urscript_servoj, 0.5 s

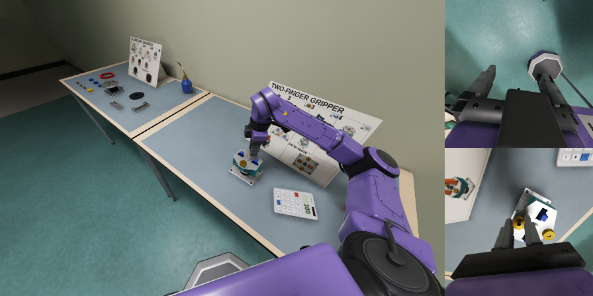R joints 72 56 121 111 34 138 105, 471 -241 916, 0 1 -100, -96 29 0, 25. L joints 163 81 46 97 -3 -163 88, 398 481 1074, 0 0 -100, 0 -100 0, 94. Torso joints 647. Base. Head -15 48. Camera 125 -20 1361, 65 -17 -74, -26 -97 0
servoj([1.2600, 0.9787, 2.1099, 1.9295, 0.5873, 2.4094, 1.8381]) # right
rq_move(188) # right
servoj([2.8506, 1.4160, 0.8111, 1.6894, -0.0526, -2.8445, 1.5426]) # left
rq_move(0) # left
set_torso([0.647])
set_base([0.000, 0.000, 0.0000])
set_head([-0.2617, 0.8385])

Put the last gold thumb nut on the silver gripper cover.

servoj([1.2329, 0.9647, 2.1343, 1.9233, 0.5365, 2.4470, 2.6127]) # right
rq_move(255) # right
servoj([2.8396, 1.4125, 0.8186, 1.6870, -0.0616, -2.8348, 1.5334]) # left
set_base([0.000, 0.000, -0.0005])
